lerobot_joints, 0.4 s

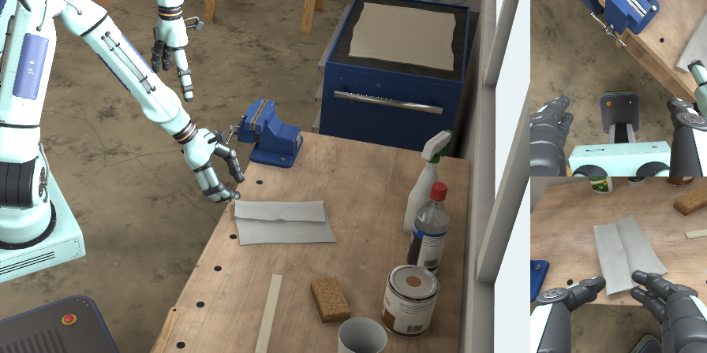R joints -64 45 -72 133 12 -2 134, 566 -291 94, 51 -33 -79, -71 -68 -17, 41, tips 0 -32 176, 15 31 178, -15 32 178. L joints -37 31 -3 84 -43 92 102, 532 -12 271, 0 0 -100, 0 -100 0, 152, tips 0 92 177, 15 -91 178, -15 -91 178. Torso joints 512. Camera -67 -1510 1131, 41 69 -59, 87 -49 3
{"right_j1.pos": -64.4, "right_j2.pos": 44.9, "right_j3.pos": -71.9, "right_j4.pos": 133.4, "right_j5.pos": 11.9, "right_j6.pos": -2.2, "right_j7.pos": 133.9, "right_grip.pos": 27, "right_thumb_x.pos": 0.0, "right_thumb_y.pos": -32.4, "right_thumb_z.pos": 176.4, "right_index_x.pos": 15.2, "right_index_y.pos": 30.9, "right_index_z.pos": 177.8, "right_middle_x.pos": -15.2, "right_middle_y.pos": 31.6, "right_middle_z.pos": 178.1, "left_j1.pos": -36.9, "left_j2.pos": 30.8, "left_j3.pos": -3.1, "left_j4.pos": 84.4, "left_j5.pos": -42.6, "left_j6.pos": 91.7, "left_j7.pos": 102.0, "left_grip.pos": 100, "left_thumb_x.pos": 0.0, "left_thumb_y.pos": 92.1, "left_thumb_z.pos": 176.5, "left_index_x.pos": 15.2, "left_index_y.pos": -90.6, "left_index_z.pos": 178.0, "left_middle_x.pos": -15.2, "left_middle_y.pos": -90.6, "left_middle_z.pos": 178.0, "t1.pos": 512.1}

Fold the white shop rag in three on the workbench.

{"right_j1.pos": -55.9, "right_j2.pos": 35.4, "right_j3.pos": -67.0, "right_j4.pos": 128.5, "right_j5.pos": -11.5, "right_j6.pos": 9.2, "right_j7.pos": 106.8, "right_grip.pos": 27, "right_thumb_x.pos": 0.0, "right_thumb_y.pos": -32.3, "right_thumb_z.pos": 176.4, "right_index_x.pos": 15.2, "right_index_y.pos": 30.8, "right_index_z.pos": 177.7, "right_middle_x.pos": -15.2, "right_middle_y.pos": 30.9, "right_middle_z.pos": 178.0, "left_j1.pos": -37.0, "left_j2.pos": 30.8, "left_j3.pos": -3.1, "left_j4.pos": 84.4, "left_j5.pos": -42.6, "left_j6.pos": 91.7, "left_j7.pos": 102.0, "left_grip.pos": 100, "left_thumb_x.pos": 0.0, "left_thumb_y.pos": 92.1, "left_thumb_z.pos": 176.5, "left_index_x.pos": 15.2, "left_index_y.pos": -90.6, "left_index_z.pos": 178.0, "left_middle_x.pos": -15.2, "left_middle_y.pos": -90.6, "left_middle_z.pos": 178.0, "t1.pos": 512.1}
